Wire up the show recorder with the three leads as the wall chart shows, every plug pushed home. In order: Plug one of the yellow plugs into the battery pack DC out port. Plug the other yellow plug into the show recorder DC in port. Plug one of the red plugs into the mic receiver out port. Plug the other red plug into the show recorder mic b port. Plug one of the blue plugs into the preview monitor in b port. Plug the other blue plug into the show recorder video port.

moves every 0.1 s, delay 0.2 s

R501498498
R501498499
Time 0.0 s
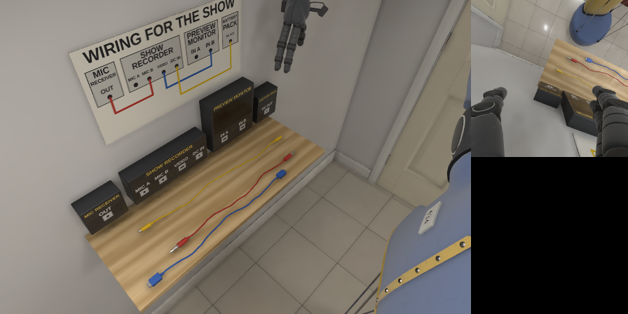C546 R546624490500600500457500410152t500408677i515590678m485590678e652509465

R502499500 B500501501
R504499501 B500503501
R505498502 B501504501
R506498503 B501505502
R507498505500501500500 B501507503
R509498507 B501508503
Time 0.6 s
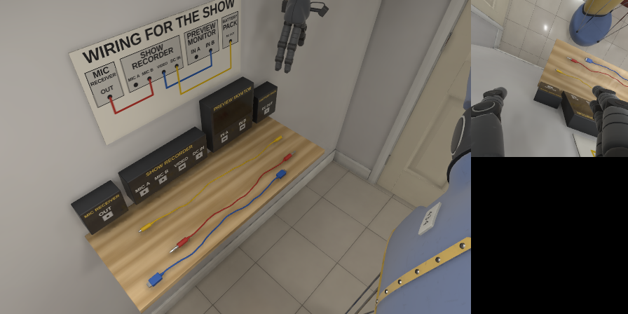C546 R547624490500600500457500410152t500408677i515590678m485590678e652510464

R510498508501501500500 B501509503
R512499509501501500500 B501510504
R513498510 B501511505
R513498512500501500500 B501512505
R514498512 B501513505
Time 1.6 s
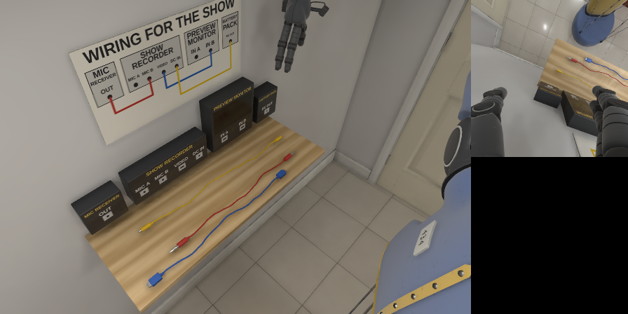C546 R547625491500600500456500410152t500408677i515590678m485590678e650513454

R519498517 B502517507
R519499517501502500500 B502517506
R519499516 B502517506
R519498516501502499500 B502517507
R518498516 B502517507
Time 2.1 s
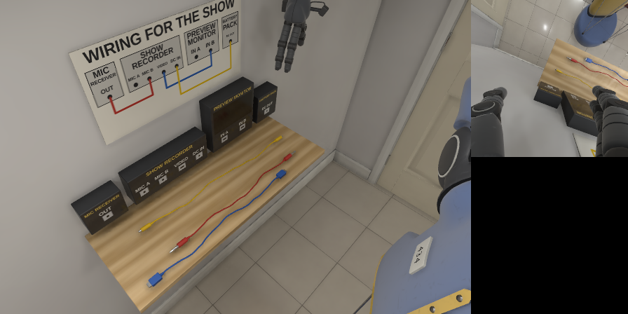C546 R547625491499600500456499410152t500408677i515590678m485590678e648515448

R518498516500501500500 B502518507
R519498516500501500500 B502517507
R518498515501502500500 B501516507
R518498515 B501516506
R518499514 B502516506
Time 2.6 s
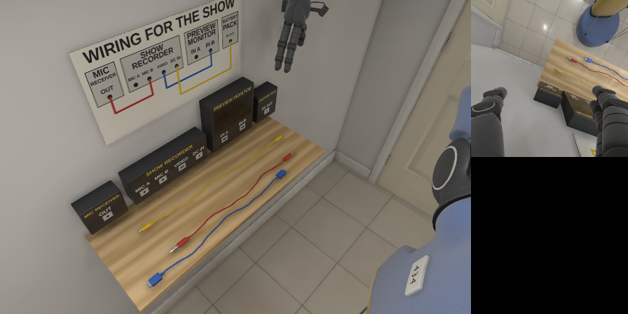C546 R547624490500600499457499410152t500408677i515590678m485590678e645517440

R516498513500501499500 B502515506
R514499513500502499500 B502514505
R513499512 B501513505
R514498511501501500500 B501512505
R513498509 B501511504
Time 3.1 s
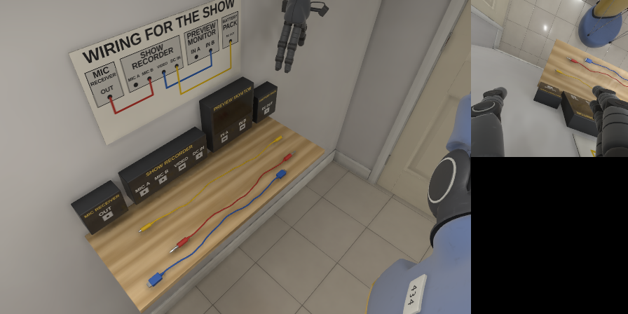C546 R547625490500600499456499410152t500408677i515590678m485590678e641518434

R511498508 B501510504
R509498508500501500500 B501508504
R508498507 B501507503
R507499505 B501506502
R506499503 B501505502
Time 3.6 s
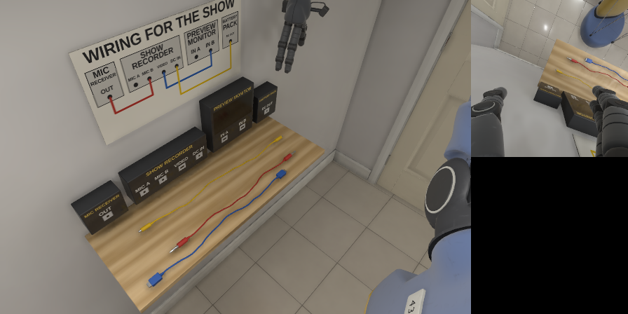C546 R547624490500600499456499410152t500408677i515590678m485590678e639518430

R505498502 B501504502
hold
R502498499
R502498500 B500501500
R503498500
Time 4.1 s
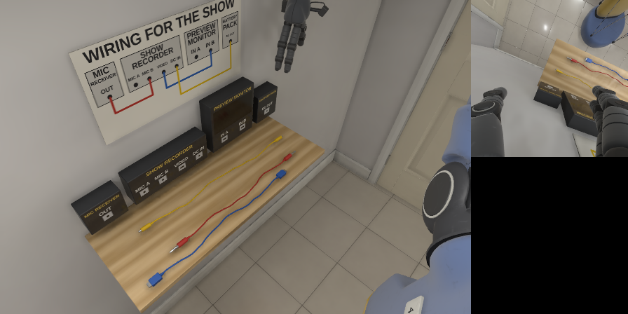C546 R546624490500600500457500410152t500408677i515590678m485590678e638518428

R503498500500501500500 B500502501
R504498501 B500503501
R504498502 B500504501
R506498504 B501505502
R507499505 B501506503
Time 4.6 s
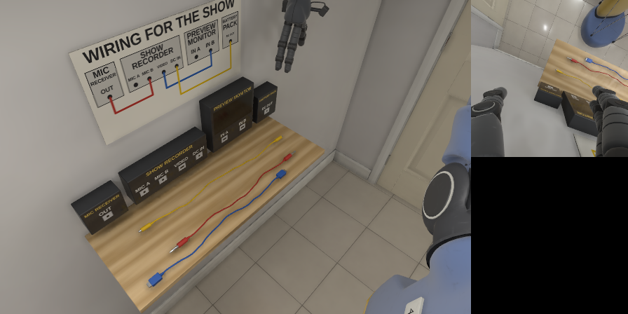C546 R547625490500600499456499410152t500408677i515590678m485590678e637518427

R507499505501501500500 B501507503
R509498506 B501508503
R510497506 B501508503
R510498507500501500500 B501508503
R510499508 B501509504
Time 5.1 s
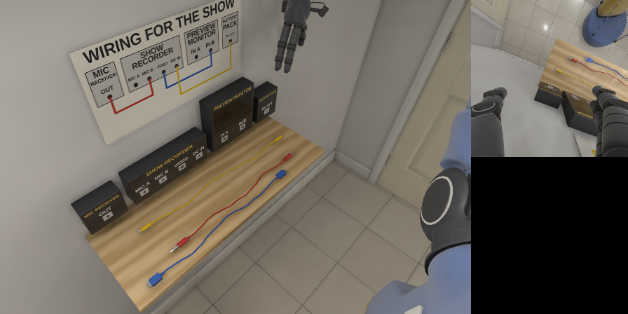C546 R547625490500600500456500410152t500408677i515590678m485590678e635519424

R511499509 B501510504
R511498509 B501510504
R512497509500501500500 B501510504
R512498509 B501511504
R513499510501501500500 B501511504
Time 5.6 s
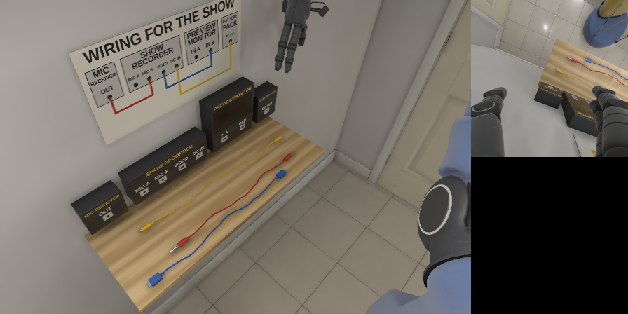C546 R547624491500600500457499410152t500408677i515590678m485590678e632519420

R513499510 B501511504
R513498510500501500500 B502511505
R512498509500501500500 B502511505
R511498509 B501511504
R512498509501501499500 B501511504
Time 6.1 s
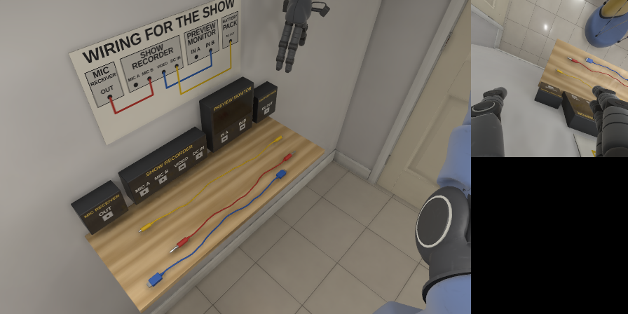C546 R547624491499600499457499410152t500408677i515590678m485590678e628520415

R512497509 B501510504
R511498509500501500500 B501510504
R511499509500501500500 B501509504
R510499507 B501508503
R509498506500501500500 B501508503
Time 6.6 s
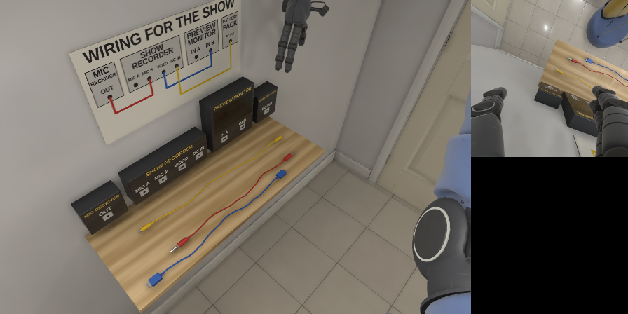C546 R547624490500600499457499410152t500408677i515590678m485590678e624520410

R509498506 B501508503
R508498505 B501507503
R507498504 B501506502
R505499503501501500500 B501505502
R505499503 B500504502
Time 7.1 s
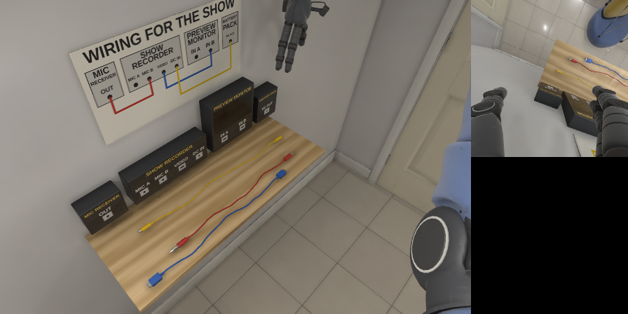C546 R547624490500600499457499410152t500408677i515590678m485590678e621520407

R504498502 B500503501
R504498501
B500501500
hold
hold
